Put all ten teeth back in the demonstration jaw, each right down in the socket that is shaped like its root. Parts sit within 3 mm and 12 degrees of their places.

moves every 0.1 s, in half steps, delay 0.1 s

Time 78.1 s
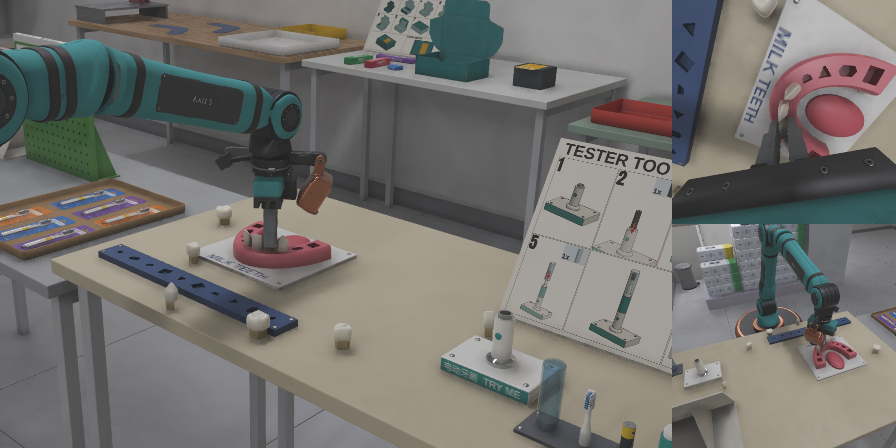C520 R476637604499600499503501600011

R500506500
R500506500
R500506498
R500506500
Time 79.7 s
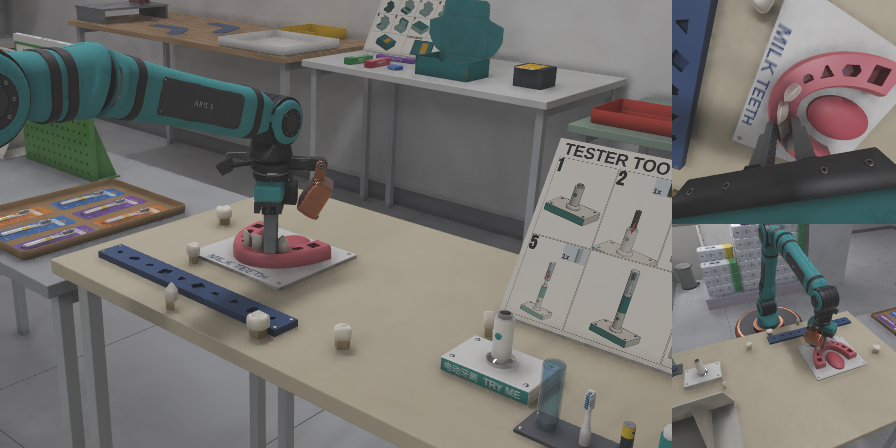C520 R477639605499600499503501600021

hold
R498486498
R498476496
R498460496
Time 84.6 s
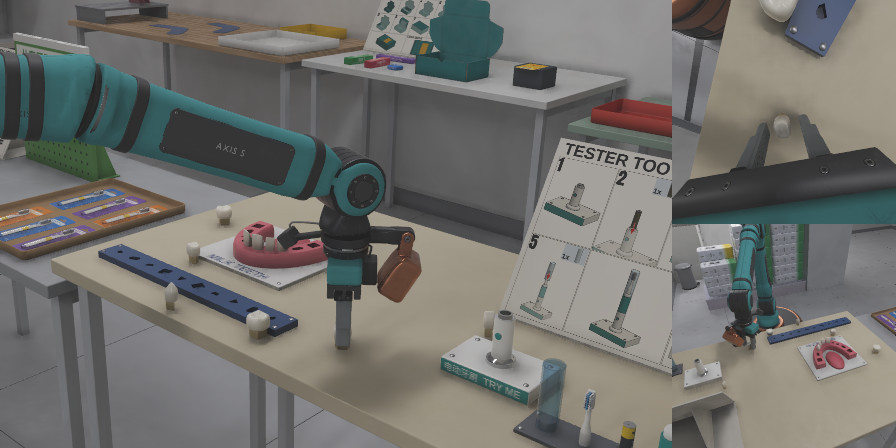C520 R509643532500600500503500600042

hold
R496498496500500500496
R496500494
hold
R498498498500500500496
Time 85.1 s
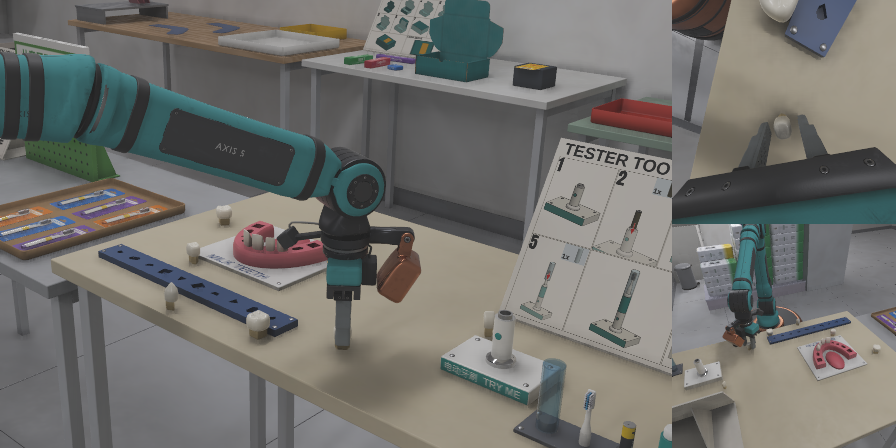C520 R509643532500600500503500600038

R498498500
R498498500500500500496
hold
R498498498500500500496
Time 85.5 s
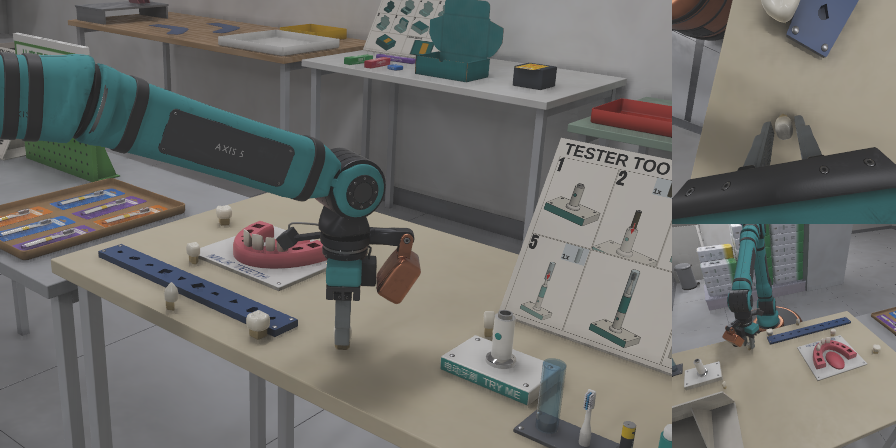C520 R509644532500600500503500600030

hold
R498496500500500500496
R498496500
R498496500500500500496
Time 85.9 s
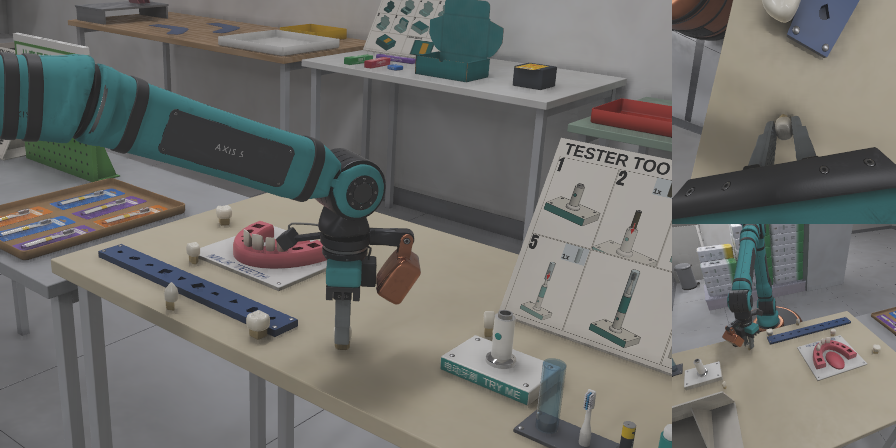C520 R508644531500600500503500600022

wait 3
R498498500500500500496
hold
hold
R498484498
R498468498
R496446504
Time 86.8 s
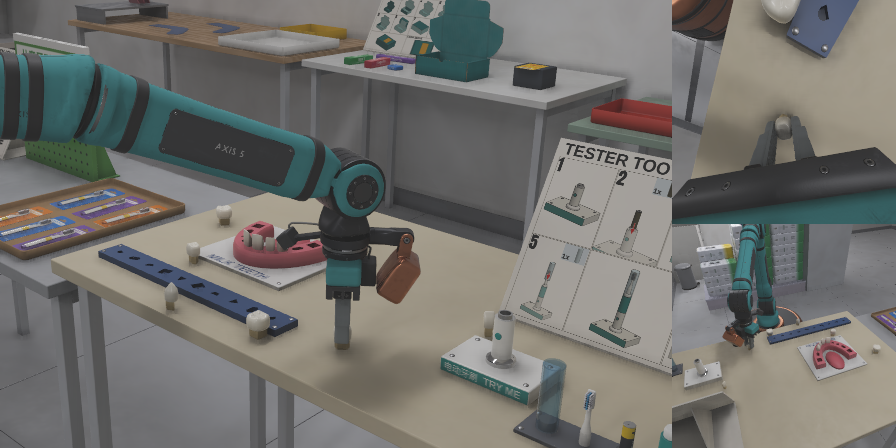C520 R508643532499600500503500600021

R494430516500496498500
R487420536500492498500
R481422554500488500500
R477438574500486500500
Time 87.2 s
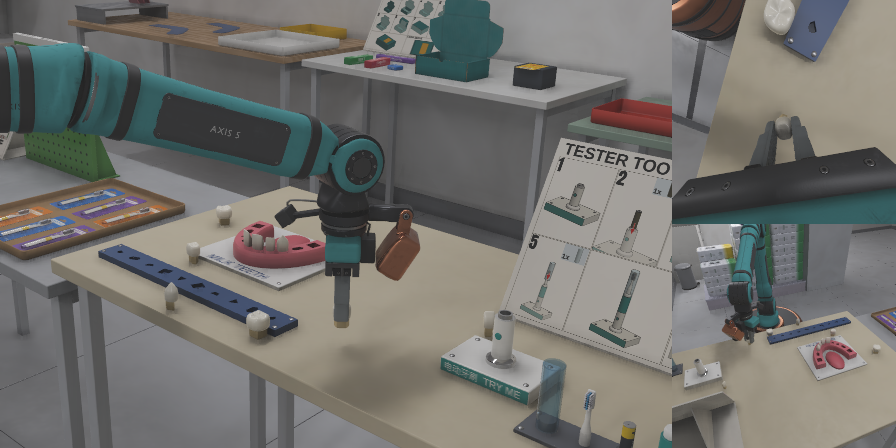C520 R508634534500600500501500600021

R475460588500484500500
R475480595500482500500
R473494599502482500500
R473498598502482500500
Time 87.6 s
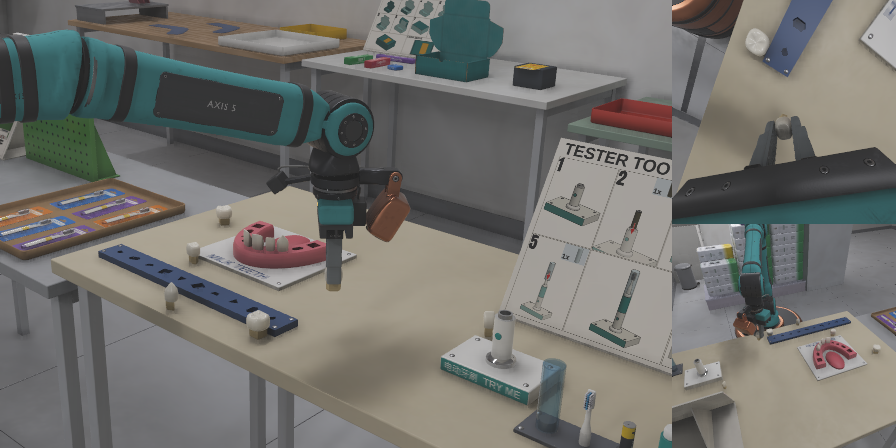C520 R504626547500600499493501600021

R472498596502482500500
R474496595500482500500
R476498593500482500500
R475496593502482500500
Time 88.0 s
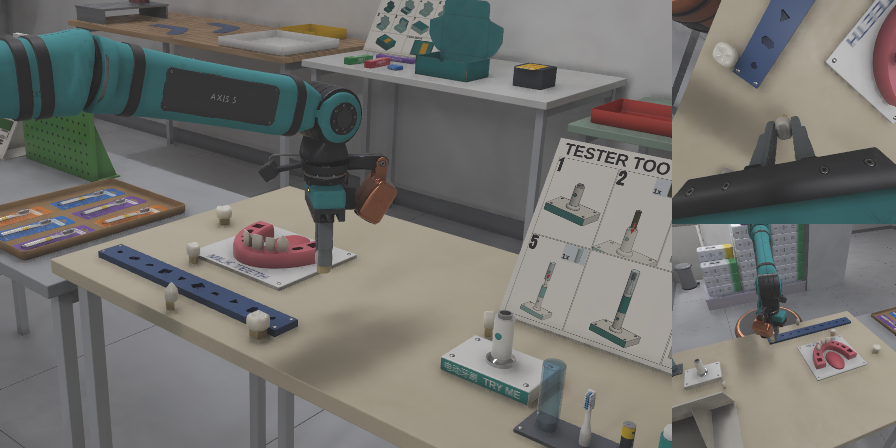C520 R500626562500600499482501598021

R475498593502482500500
R472496594502482500500
R471498596500482500500
R472498598500482500500
